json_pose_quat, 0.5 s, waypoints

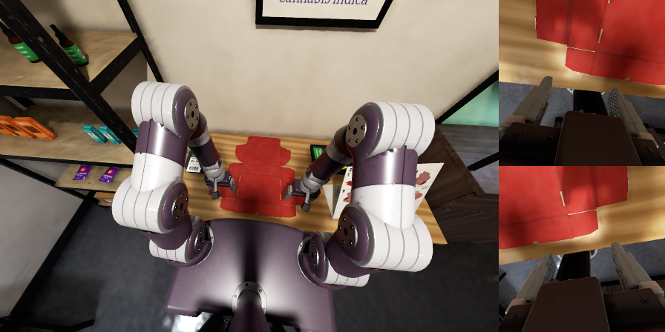R 298 -166 181, 0 6 -100, 0 -100 -6, 84. L 304 164 179, 0 -6 -100, 0 -100 6, 84. Base. Camera 10 8 863, 53 7 -85, 12 -99 0
{"right": {"position": [0.298, -0.166, 0.181], "rotation": [0.030, -1.000, -0.002, 0.001], "gripper": 0.084}, "left": {"position": [0.304, 0.164, 0.179], "rotation": [0.028, 1.000, 0.002, 0.001], "gripper": 0.084}, "base": [0.000, 0.000, 0.000]}

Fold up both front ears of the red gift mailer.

{"right": {"position": [0.300, -0.165, 0.081]}, "left": {"position": [0.302, 0.164, 0.081], "rotation": [0.028, 1.000, 0.001, 0.002]}}
